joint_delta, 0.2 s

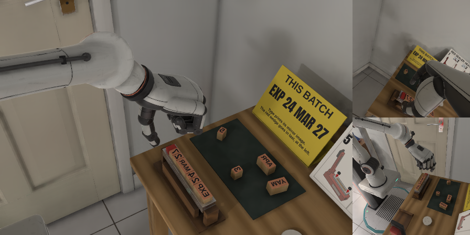R joints -17 -19 128 -27 42 15, 500 117 887, 0 0 -100, 100 1 0, 39, tips 21 25 176, 22 108 178, 9 62 105, -14 57 93, -30 55 84. Torso joints 306. Base. Camera 228 -416 1528, 33 63 -71, 88 -47 0

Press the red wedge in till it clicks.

R501497477503531477505t500495500i500505500m500500500l500500500 B500500500
